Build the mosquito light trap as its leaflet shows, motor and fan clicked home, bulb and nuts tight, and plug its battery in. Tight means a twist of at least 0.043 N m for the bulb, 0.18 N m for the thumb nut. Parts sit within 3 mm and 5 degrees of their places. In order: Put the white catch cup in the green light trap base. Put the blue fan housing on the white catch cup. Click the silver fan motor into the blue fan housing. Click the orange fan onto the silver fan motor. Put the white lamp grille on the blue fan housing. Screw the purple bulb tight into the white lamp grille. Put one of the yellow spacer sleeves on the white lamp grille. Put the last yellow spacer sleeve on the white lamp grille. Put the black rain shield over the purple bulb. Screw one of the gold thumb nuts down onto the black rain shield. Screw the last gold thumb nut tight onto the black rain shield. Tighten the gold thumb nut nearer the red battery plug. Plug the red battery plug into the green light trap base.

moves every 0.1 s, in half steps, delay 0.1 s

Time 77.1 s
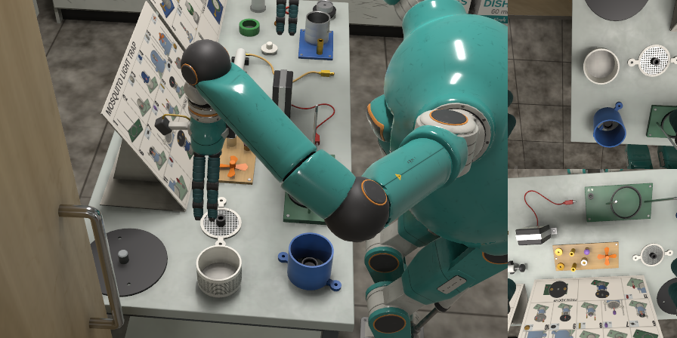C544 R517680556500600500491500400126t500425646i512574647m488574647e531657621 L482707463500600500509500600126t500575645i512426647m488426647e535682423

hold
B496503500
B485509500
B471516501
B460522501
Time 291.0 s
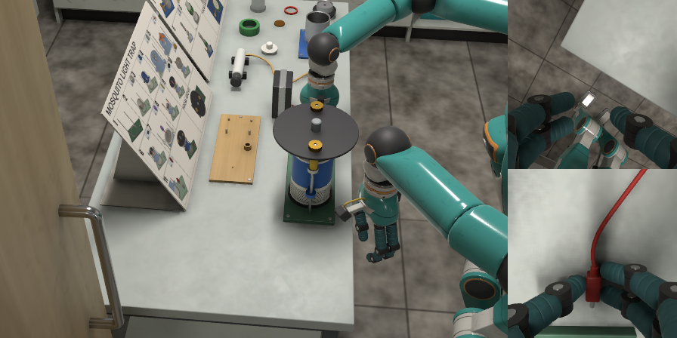C544 R538778574500600492600500498010t500487646i512515647m488513647e598710622 L553745460500600500460500592029t500524645i512477646m488477646e590682396

Rt500501499i500499499m500498499
R499500499t500507497i500495498m500494497
R500486500503494500500t500514494i500493497m500490496
R501468499507486499500t500515494i500491497m500489496
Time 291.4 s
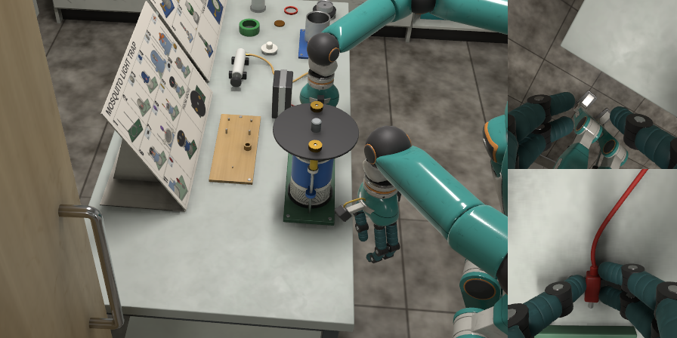C544 R538778574500600492600500498008t500487645i512513646m488512647e598710622 L553745460500600500460500592029t500524645i512477646m488477646e590682396

R501462499520468501500t500511496i500493498m500491497
R502468496531452502500t500510496i500492497
R502470496537446505500
R502470496538444509500m500490496
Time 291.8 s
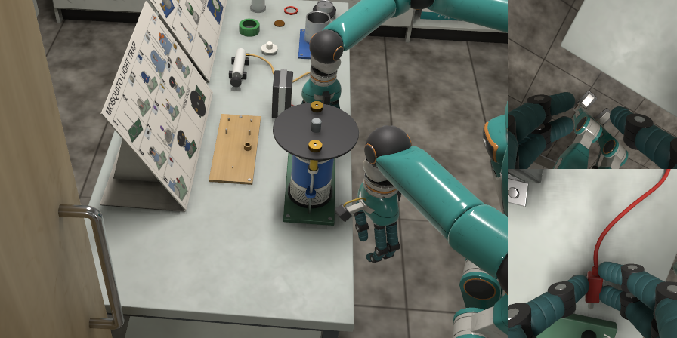C544 R538771574499600505598500520007t500489645i512513647m488512647e596705618 L553745460500600500460500592029t500524645i512477646m488477646e590682396

R502472496538444512500e492462483
R505476493535444515500e496462487
R506480492533444519500
R505480490530444521500
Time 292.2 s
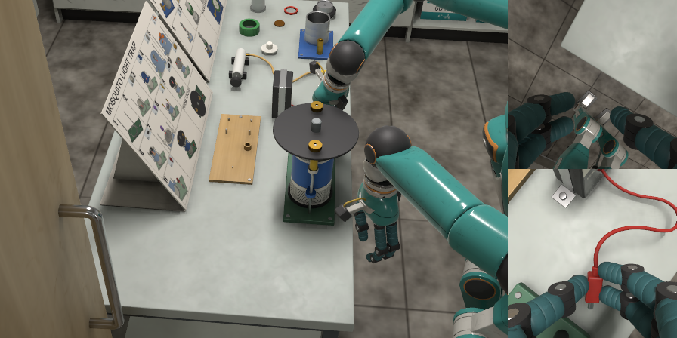C544 R539765573480593531579496562007t500489645i512513646m488512647e594697614 L553745460500600500460500592029t500524645i512477646m488477646e590682396

R506484489529444523500
R506484489527446527500
R508488488522446531500
R509490484518444532500
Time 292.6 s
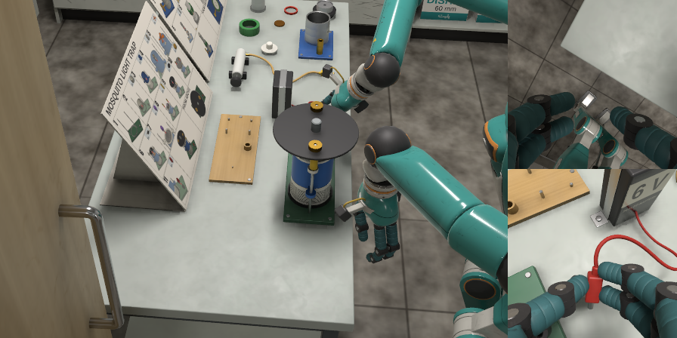C544 R539761570450579535548492587007t500489645i512513646m488512647e595692616 L553745460500600500460500592029t500524645i512477646m488477646e590681396

R510494481517444533500e517482522
R508498479514446536500e515466514
R507502478508446536500e514462506
R505504479505444536500t500511495m500490496e519486521
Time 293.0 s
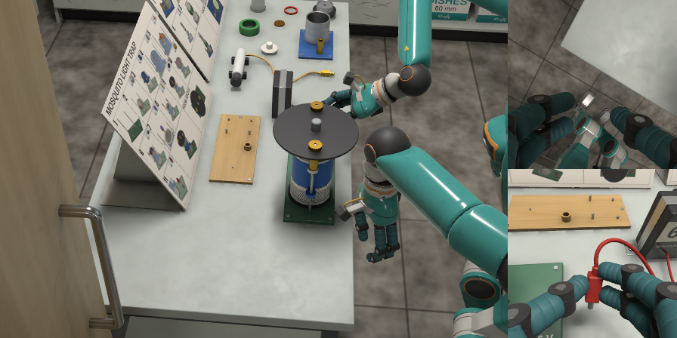C544 R540759566421559515511489599007t500489645i512513646m488512647e599688620 L553745460500600500460500592029t500524645i512477646m488477646e590682396

R505506482501442537500t500510495e527518543
R507508483497444538500t500511495
R505512479494444538500t500512495i500491497m500489496
R504512475491444538500t500513494i500490496m500487495
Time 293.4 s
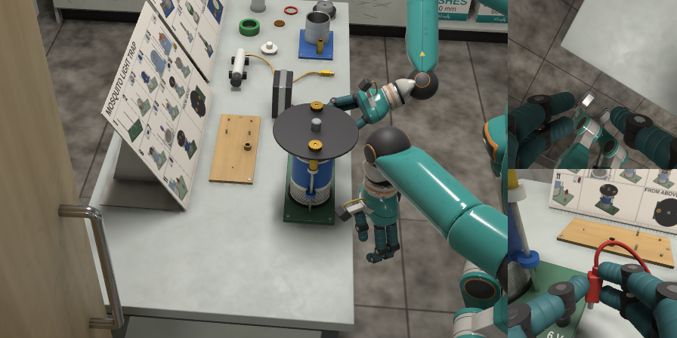C544 R541760561409535479473487596006t500489645i512513646m488512647e604690627 L553745460500600500460500592029t500524645i512477646m488477646e590682396

R504514478488446535500t500514494i500489496e545574553
R501514483488450532500
R499516490490464522500
R499512496495484510500
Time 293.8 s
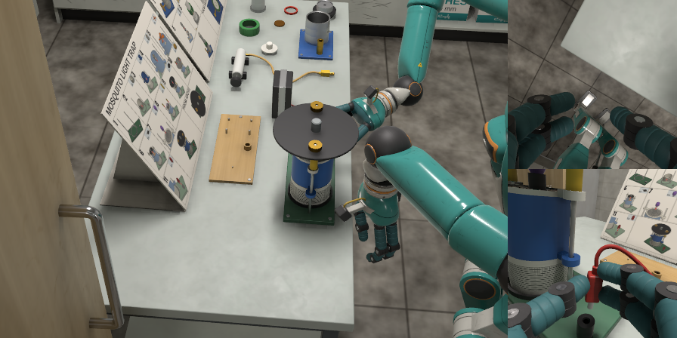C544 R542763555418512444443484581006t500489645i512512646m488512647e612705638 L553745460500600500460500592029t500524645i512477646m488477646e590682396

R499508499
R500506500
hold
R500502500
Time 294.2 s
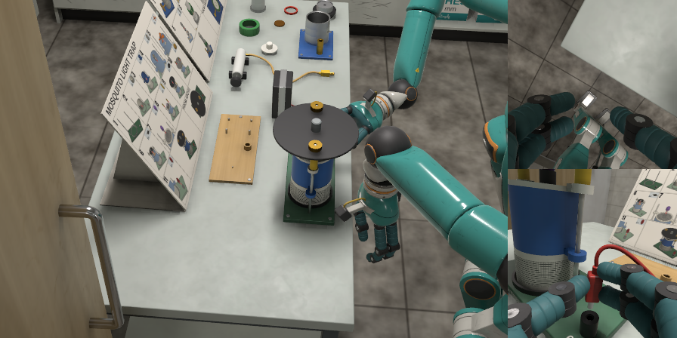C544 R543765555420509441441484579006t500489645i512512646m488512647e613709639 L553745460500600500460500592029t500524645i512477646m488477646e590682396

hold
hold
R500500500500500503500
R500504500497500508500
R500510500494500514500
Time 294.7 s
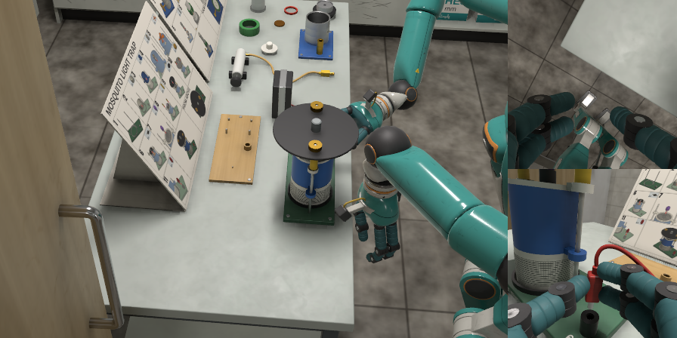C544 R543765555419509441441484579006t500489645i512512646m488512647e613709638 L553745460500600500460500592029t500524645i512477646m488477646e590682396

R500514500497500511500
R500512500
R500510500
R500510500
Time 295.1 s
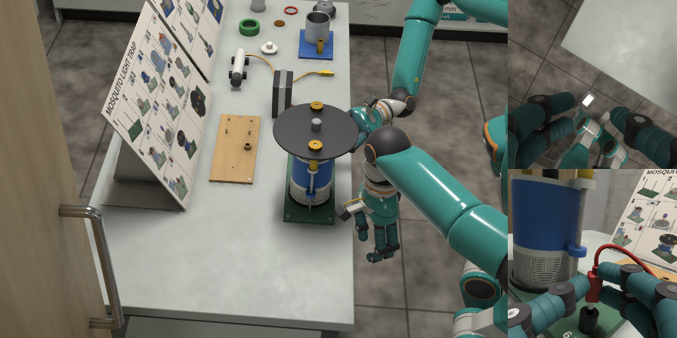C544 R543767555419501441442481579006t500489645i512512646m488512647e613715638 L553745460500600500460500592029t500524645i512477646m488477646e590682396

R500510500
R500510500t500512495i500491497m500488496
R500512500t500510495i500492497m500490496
R500516500t500512494i500491496m500488495
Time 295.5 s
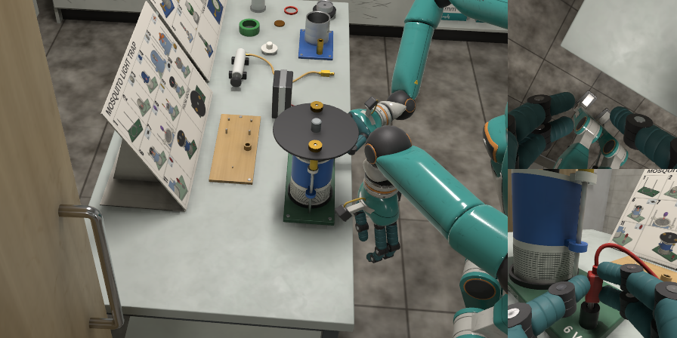C544 R543769555419501441442481579006t500489645i512512646m488512647e613716637 L553745460500600500460500592029t500524645i512477646m488477646e590682396

R500518500t500513494i500489496m500487495
R500520500t500514494m500486495
R500520500
R500518500
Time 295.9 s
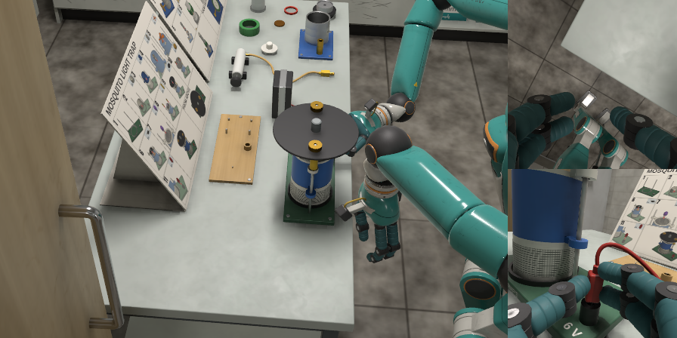C544 R543770555419500441442481579006t500490645i512513647m488512647e613717637 L553745460500600500460500592029t500524645i512477646m488477646e590682396

hold
hold
R499510499
R499504499
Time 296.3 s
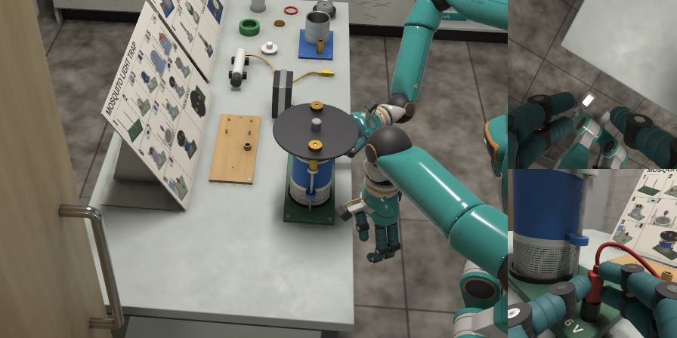C544 R543771555419500441442481579006t500490645i512513647m488513647e613718637 L553745460500600500460500592029t500524645i512477646m488477646e590682396

R499500499
R499496499
hold
hold
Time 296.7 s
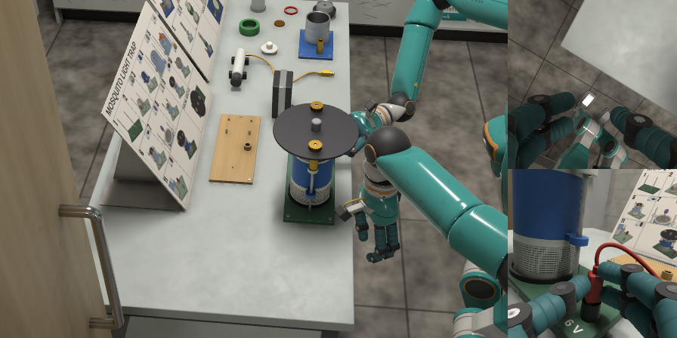C544 R543770555419501441442481579005t500490645i512512647m488513647e613717637 L553745460500600500460500592029t500524645i512477646m488477646e590682396

R499496499
R499494499
hold
hold
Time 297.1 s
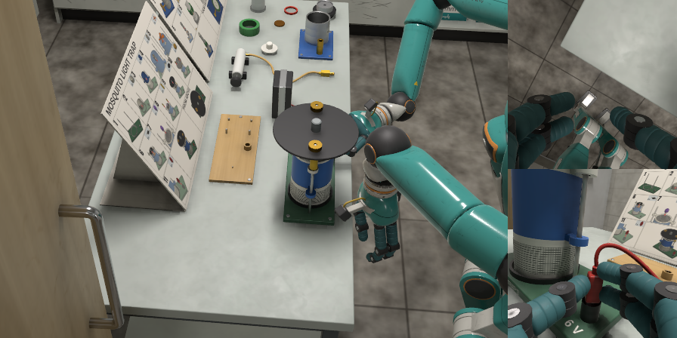C544 R543770555419502441442481579005t500490645i512512647m488512647e613717637 L553745460500600500460500592029t500524645i512477646m488477646e590682396

R500494500
hold
hold
R500500497t500514493m500486494
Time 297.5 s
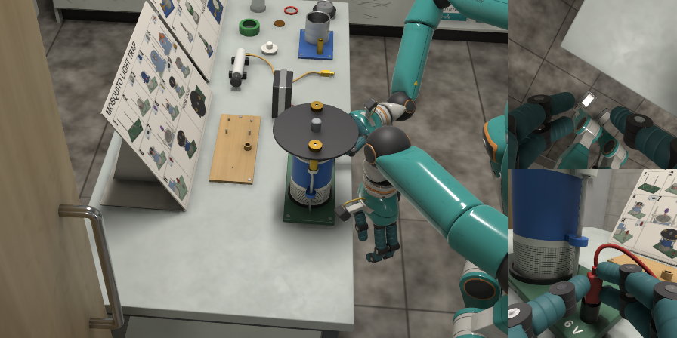C544 R543770555419502441442481579005t500489645i512511646m488512647e613717638 L552745460500600500460500592029t500524645i512477646m488477646e590682396

R500504497t500507496i500495497m500492496
R500504497t500494499i500506499m500504498
R503504500t500486500i500513500m500512499
R514502509t500484501i500514501m500513500e505492506
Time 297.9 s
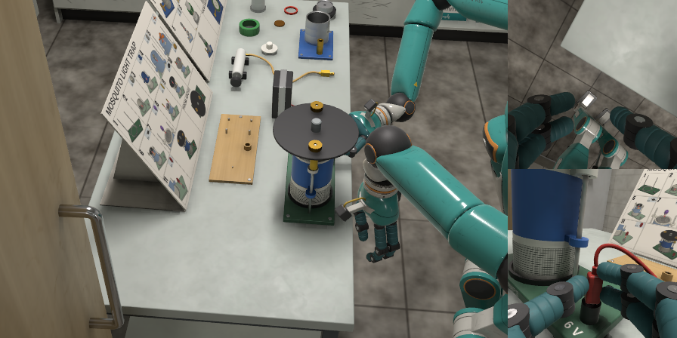C544 R542770555419501441442481579009t500487644i512513645m488514646e613717637 L553745460500600500460500592029t500524645i512477646m488477646e590682396

R530498521t500488501i500512501m500511500e518486517
R545484532t500495500i500505500m500505500e535478530
R556474541t500499500i500501500m500501500e549470539
R557458543e557458543
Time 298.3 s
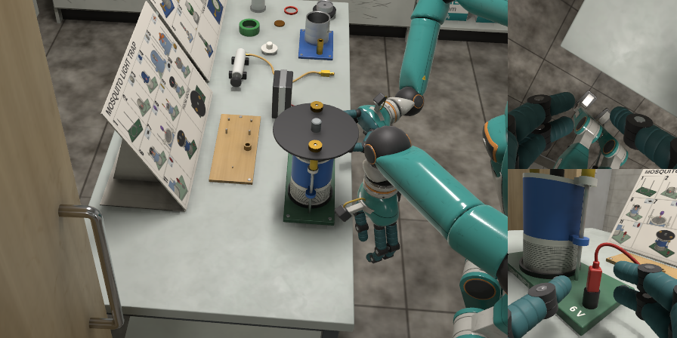C544 R550768560419501441442481579035t500474645i512526646m488526646e617714641 L553745460500600500460500592029t500524645i512477646m488477646e590681396

R552448540e562452539
R542452532e554454530
R531464523e544466522
R518482511
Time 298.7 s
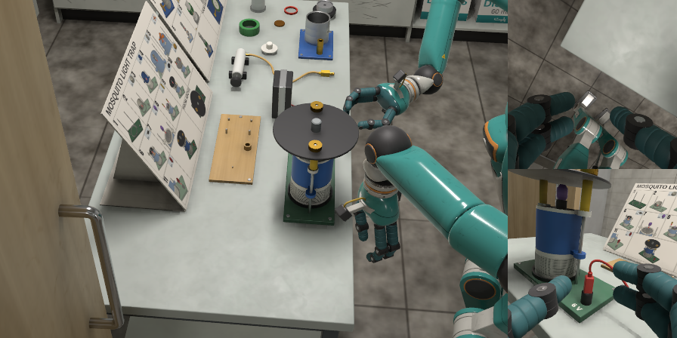C544 R560758568419502441442481579034t500474645i512525646m488525646e629705649 L553745460500600500460500592029t500524645i512477646m488477646e590681396

R504492504
hold
hold
hold
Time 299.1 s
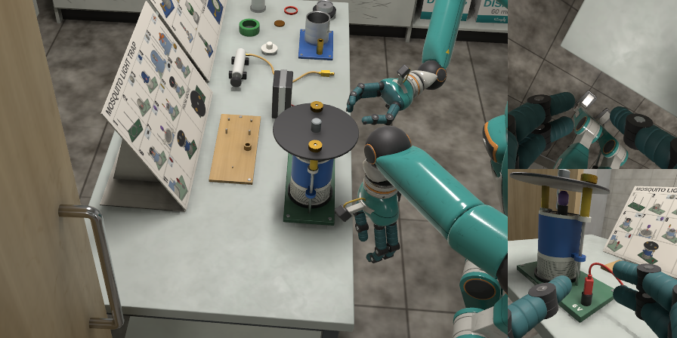C544 R562756569419501441442481579034t500474645i512525646m488525646e633703650 L553745460500600500460500592029t500524645i512477646m488477646e590682396

hold
hold
hold
hold
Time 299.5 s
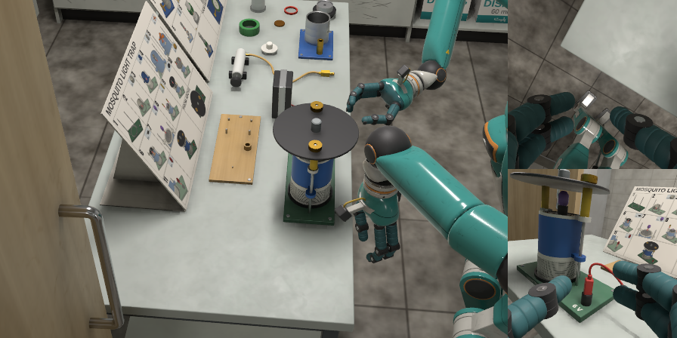C544 R562756569419501441442481579034t500474645i512525646m488525646e633703650 L553745460500600500460500592029t500524645i512477646m488477646e590682396

hold
hold
hold
hold
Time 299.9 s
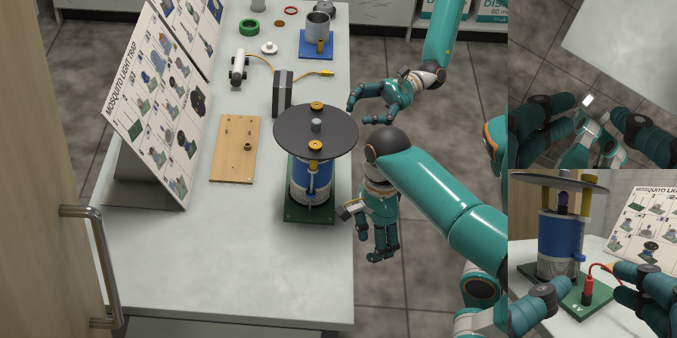C544 R562756569419501441442481579034t500474645i512525646m488525646e633703650 L553745460500600500460500592029t500524645i512477646m488477646e590682396

done
